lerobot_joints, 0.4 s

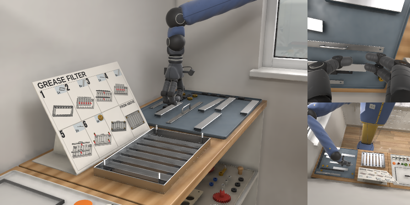R joints 90 42 -108 94 -70 0 46, 791 -280 65, -1 5 -100, -10 99 5, 30, tips 0 -27 158, 15 26 160, -15 26 160. Torso joints 849. Base. Camera 56 973 488, 54 -80 -28, -83 -56 -1
{"j1.pos": 90.1, "j2.pos": 42.3, "j3.pos": -108.5, "j4.pos": 94.2, "j5.pos": -69.7, "j6.pos": 0.4, "j7.pos": 45.6, "grip.pos": 20, "thumb_x.pos": 0.0, "thumb_y.pos": -26.9, "thumb_z.pos": 158.3, "index_x.pos": 15.2, "index_y.pos": 25.8, "index_z.pos": 160.1, "middle_x.pos": -15.2, "middle_y.pos": 26.0, "middle_z.pos": 159.9, "t1.pos": 848.6, "forward.pos": 0.0, "left.pos": 0.0, "turn_left.pos": 0.0}

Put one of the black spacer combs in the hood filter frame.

{"j1.pos": 87.9, "j2.pos": 45.2, "j3.pos": -104.9, "j4.pos": 90.5, "j5.pos": -70.7, "j6.pos": -1.4, "j7.pos": 74.9, "grip.pos": 20, "thumb_x.pos": 0.0, "thumb_y.pos": -26.7, "thumb_z.pos": 158.4, "index_x.pos": 15.2, "index_y.pos": 25.9, "index_z.pos": 160.0, "middle_x.pos": -15.2, "middle_y.pos": 26.1, "middle_z.pos": 159.8, "t1.pos": 848.5, "forward.pos": 0.0, "left.pos": 0.0, "turn_left.pos": 0.0}
